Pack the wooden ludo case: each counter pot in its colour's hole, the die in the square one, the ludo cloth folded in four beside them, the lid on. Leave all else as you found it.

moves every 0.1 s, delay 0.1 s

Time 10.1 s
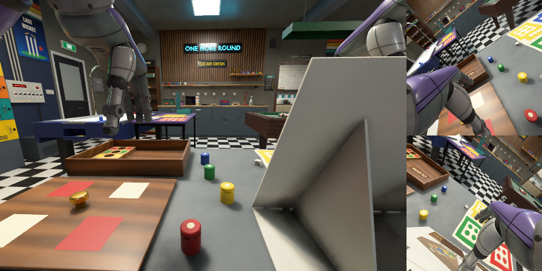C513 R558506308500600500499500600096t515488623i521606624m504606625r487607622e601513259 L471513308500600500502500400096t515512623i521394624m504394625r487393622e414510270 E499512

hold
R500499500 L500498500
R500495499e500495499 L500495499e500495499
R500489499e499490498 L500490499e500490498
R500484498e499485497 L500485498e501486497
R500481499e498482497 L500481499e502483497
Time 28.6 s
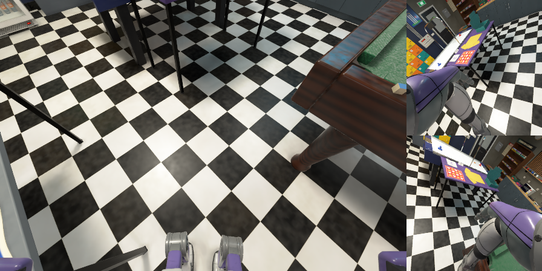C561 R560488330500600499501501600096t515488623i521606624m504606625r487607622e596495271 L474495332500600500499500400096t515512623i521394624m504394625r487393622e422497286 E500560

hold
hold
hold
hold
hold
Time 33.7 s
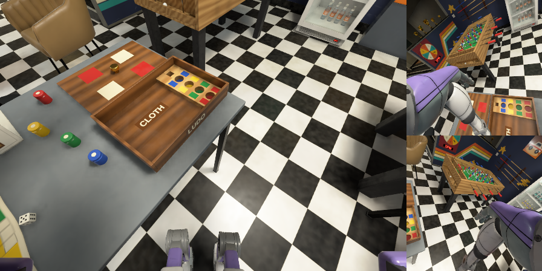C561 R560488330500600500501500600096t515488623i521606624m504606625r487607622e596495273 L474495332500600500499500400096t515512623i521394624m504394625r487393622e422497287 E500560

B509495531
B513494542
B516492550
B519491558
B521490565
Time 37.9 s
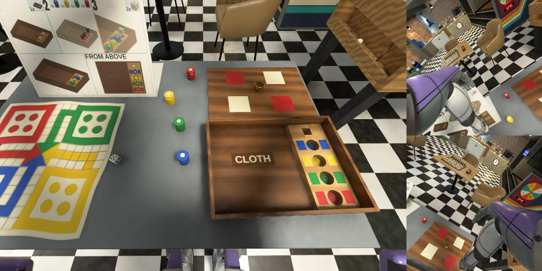C561 R551489328487599493498507600075t515500625i524589626m506593625r490541566e595494272 L467503331500600500497500400076t515499624i521409625m504407625r488407622e408500281 E500560

R461503489491497518500t500512500i500496500m500488500 L466541496500503499500t500486500i500512500m500512500r500512500e461527478
R461503489491497518500t500505500i500495500m500495500 L466541496499503499500t500487500i500511500m500512500r500512500e465528477
R462503489491498517500t500504500m500495500 L467540495499503500500t500496500i500501500m500501500r500505500
R462503489491498517500t500503500 L467540495500503500500t501486498i500507499m500504499r500505500
R462503489491497517500t500505500i500498500m500497500r500500499 L467540496500503500500t500499500i500504500m500503500
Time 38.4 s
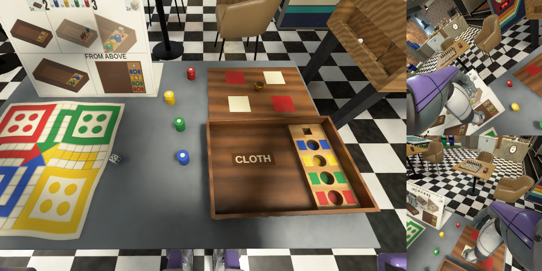C561 R531489322461589478490520598053t515512625i524580626m506581625r490541566e593496275 L451523329500600500492500400046t515483624i521422626m504422625r488423622e393512270 E500560

R460504489491497518500t500501500i500499500m500499500 L466542496500503500500t500495500i500505500r500502500
R461504490492497518500t500501500r500499500 L467540496500503500500t501485497i500511498m500507499
R462504490491497518500 L467540495500503500500t500502500i500499500m500501500
R463504490491497517500 L467540495500503500500
R470503491493498513500 L468539495500503500500i500494501
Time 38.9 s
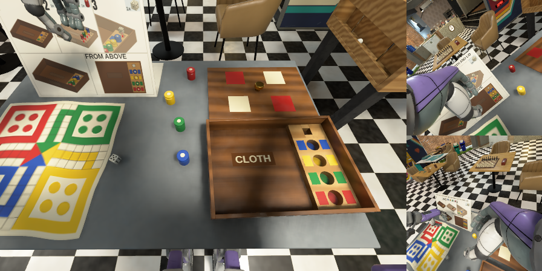C561 R509490316437568463477529593048t515515625i524578626m506578625r490540566e590504281 L433544327500600500486500401025t516470623i521432624m504428625r488425622e380523253 E500560

R477503493495499510500e498508504 L469538496
R487501496497499506500 L475530497500502500500
L481523497
R500500501500500501500 L489513498500501500500
hold
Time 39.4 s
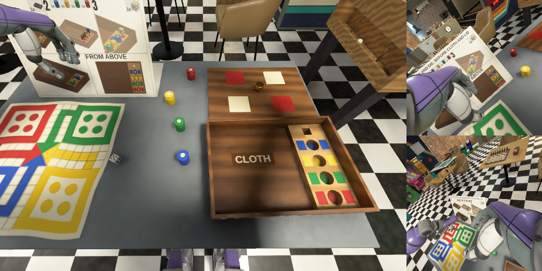C561 R499491313428554456470533590048t515516625i524578626m506578625r490540566e589509283 L419562325500600500482500402040t515480624i521426625m504426625r488425622e375527239 E500560

hold
hold
R500500499
R497500497498500501500
R492499494495499504500
R487497489491498507500e499501501
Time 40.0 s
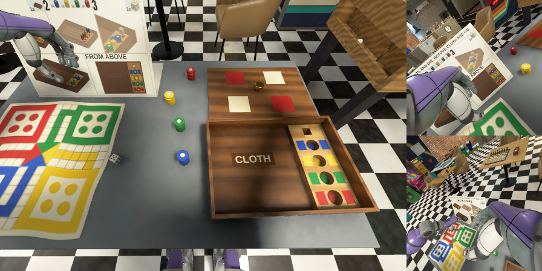C561 R498491312427552455470534589048t515516625i524578626m506578625r490540566e588510283 L418563325500600500482500402040t515480624i521426625m504426625r488425622e374527238 E500560

R482494484487498510500e500500500
R478491480482498512500e500500500
R476490477476497514500e498503502
R475486476471497516500e499506502
R475484476464498517500e499506502
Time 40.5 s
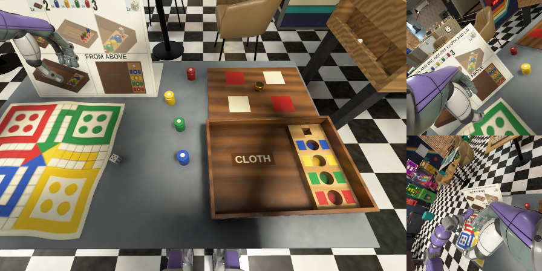C561 R488486303422525442459550576048t515516625i524578626m506578625r490540566e588510283 L418563325500600500482500402040t515480624i521426625m504426625r488425622e374527238 E500560

R476480478458498517500e499506502
R478479484451499515500e499506502
R480481492445500513500e499507502
R482485503440501511500e498507502
R483492514434502509500e498509503 Le499500500
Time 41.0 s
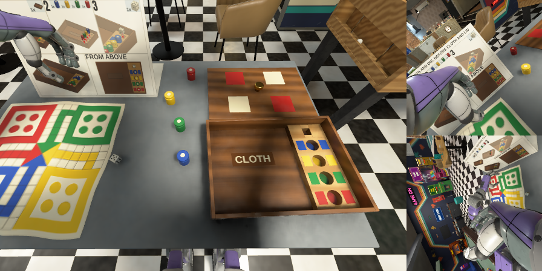C561 R475473294427448456437577514047t515516625i524578626m506578625r490540566e587513285 L418563325500600500482500402040t515480624i521426625m504426625r488425622e374527238 E500560

R483504524430503506500e499509503
R484520532428504502500e498508503
R484537536426505499500e499507502
R485554534425506496500
R488570528426508493500
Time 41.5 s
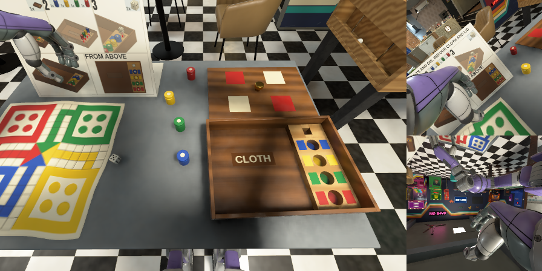C561 R466482312432443546430534437047t515516625i524578626m506578625r490540566e586517286 L418563325500600500482500402040t515480624i521426625m504426625r488425622e374526238 E500560

R492583518428510490500
R498591506431512488500e499506501
R504593493436513485500e498507502 Le501501501
R510591481441514483500e497506502
R516586470445515481500
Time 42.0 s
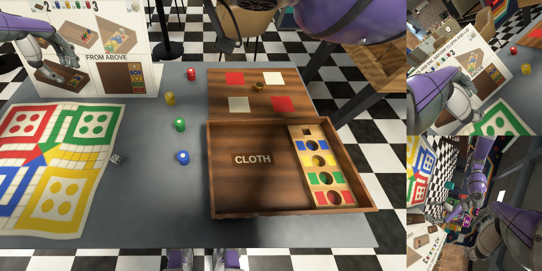C561 R465531317445543572416470454047t515516625i524578626m506578625r490540566e585522287 L418563325500600500482500402040t515480624i521426625m504426625r488425622e374527238 E500560

R522575463451514480500
R525564460457513480500
R525552460464512481500
R523540463471510482500
R521530468477508485500
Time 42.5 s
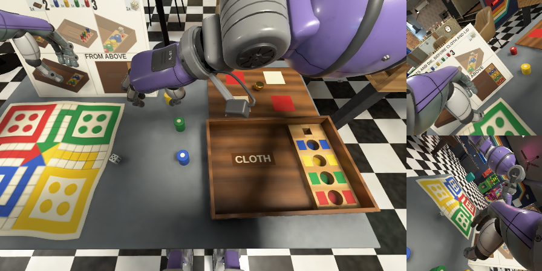C561 R477566298480594527402480497047t515516625i524578626m506578625r490540566e585524287 L418563325500600500482500402040t515480624i521426625m504426625r488425622e374526238 E500560

R517521475483506488500
R512513483489504492500
R506506491494502495500
R502502498
hold
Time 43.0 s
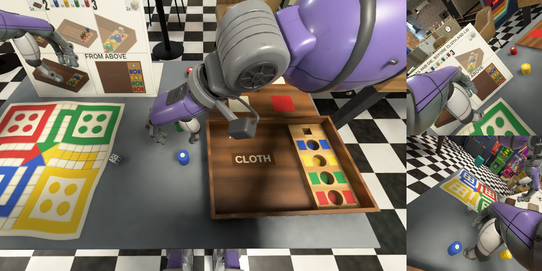C561 R486576285500600500401500510047t515516625i524578626m506578625r490540566e584524288 L418563325500600500482500402040t515480624i521426625m504426625r488425622e374526238 E500560

hold
R500508500
R500517500
R500526500
R500530500
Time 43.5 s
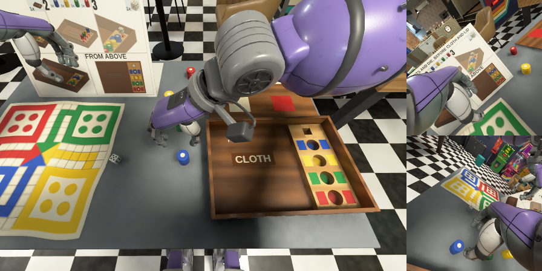C561 R486580285500600500400500510047t515516625i524578626m506578625r490540566e584527288 L418563325500600500482500402040t515480624i521426625m504426625r488425622e374526238 E500560

R500526500e500515499
R500520500e499508500
R500511500e499505500
hold
hold
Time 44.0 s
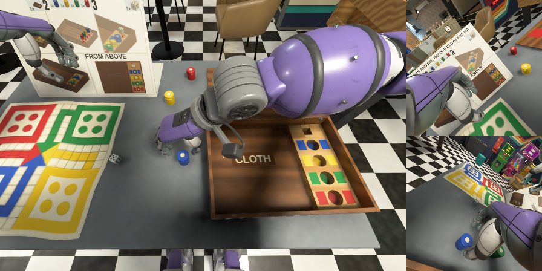C561 R486592285500600500400500510047t515516625i524578626m506578625r490540566e584533287 L418563325500600500482500402040t515480624i521426625m504426625r488425622e374526238 E500560

hold
R500507500t500503500i500497500m500497500
R500514500t500505500i500494500m500495500
R500517500m500495500
R499515500t500505500i500494500m500495500
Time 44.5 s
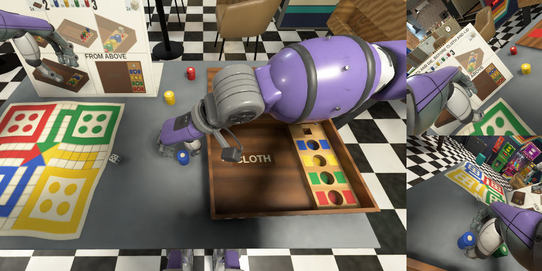C561 R486596285500600500400500510039t515520625i524573626m506574625r490540566e584537287 L418563325500600500482500402040t515480624i521426625m504426625r488425622e374526238 E500560

R499509500t500504500i500494500m500495500
R500503499t500504500i500494500m500495500
Rt500505500i500494500m500495500
Rt500505500i500494500m500495500
Rt500500499i500499500m500495500
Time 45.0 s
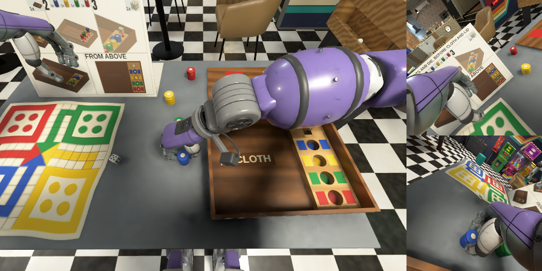C561 R486599285500600500400500510028t515524625i524567626m506567625r490540566e583538287 L418563325500600500482500402040t515480624i521426625m504426625r488425622e374526238 E500560

R500499500t500499499m500495500
R500490500t500505499i499495499m500499499
R500478500t501511499i499493499m500499499r500501499
R502465500500499500500t501513498i499493498m500498498r500500497
R507458501500498499500e506468499
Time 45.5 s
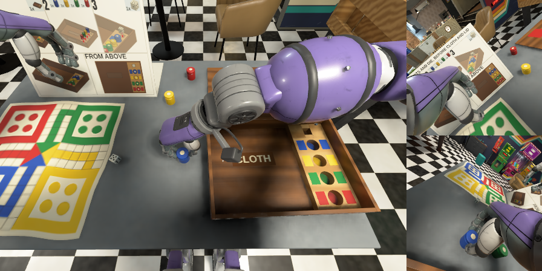C561 R486592285500600500400500510026t515524625i524565626m506564625r490540566e584536287 L418563325500600500482500402040t515480624i521426625m504426625r488425622e374526238 E500560

R523464503500498498500i499492498m500496499r500500497
R540477505499498498500t501512497i499492498m500496499r500500497
R552490505499498499500t501513497i499491498
R555497505499498499500t501514497m500495498r500500497
R555500506500498498500e542499458
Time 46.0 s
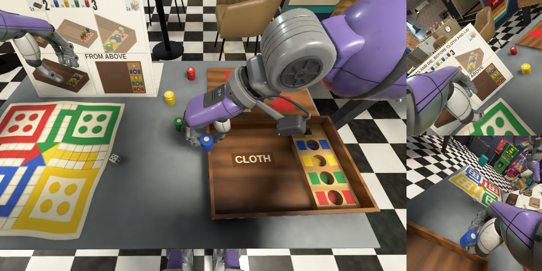C561 R507579286502600500400502506025t515525624i524565626m506564625r490540560e603526274 L418563325500600500482500402040t515480624i521426625m504426625r488425622e374527238 E500560

R556501506500498498500r500501497e536500456
R556502506499498498500e531501456
R557502506499498498500e528501455
R557501507500498498500t502513497i498491497r500501498
R556501506500498498500
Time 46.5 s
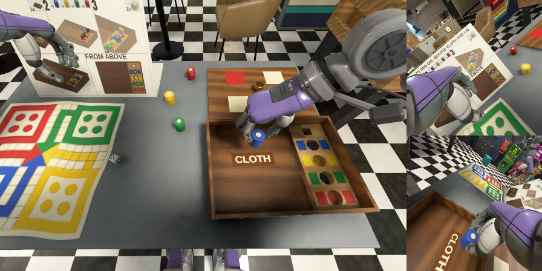C561 R537579289504600500400504502025t514525624i524565626m506564625r490541557e619526250 L418563325500600500482500402040t515480624i521426625m504426625r488425622e374526238 E500560

R556501506499498498500
R558502506499498498500t503514497r500501499
R557502506500498498500
R555503506500498498500
R548510506500498497500
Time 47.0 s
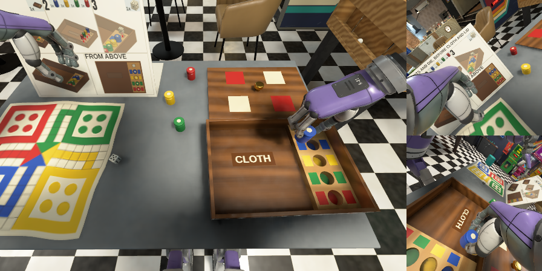C561 R566580292506600501400506499025t516525625i524565626m506564625r490543555e624527233 L418563325500600500482500402040t515480624i521426625m504426625r488425622e374526238 E500560

R539518504
R522523502499499498500
R509522501
R501513501
R500505500
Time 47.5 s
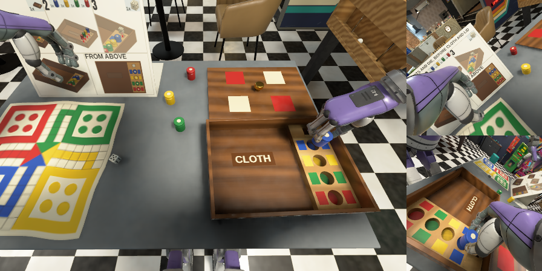C561 R577589293508600500400508497025t516525625i524565626m506564625r490543555e624528231 L418563325500600500482500402040t515480624i521426625m504426625r488425622e374526238 E500560

hold
hold
R499504500
R499507501499501500500
R500508501499501501500
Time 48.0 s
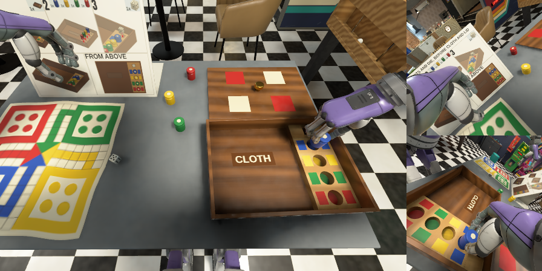C561 R576590293509600500400509497025t516525625i524565626m506564625r490543555e624528231 L418563325500600500482500402040t515480624i521426625m504426625r488425622e374526238 E500560

R501507501499500502500
R501507500500500504500
R502508500500500505500
R503510500500500505500
R502510500500500504500
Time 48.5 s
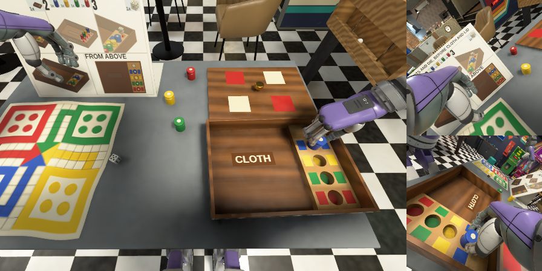C561 R577595293502600499400502497025t516525625i524565626m506564625r490543555e624529232 L418563325500600500482500402040t515480624i521426625m504426625r488425622e374526238 E500560

R500507500t501514497m500496499
hold
hold
hold
Rt501507499i499495499m500498499
R499500500t501500500i500499500m500499500
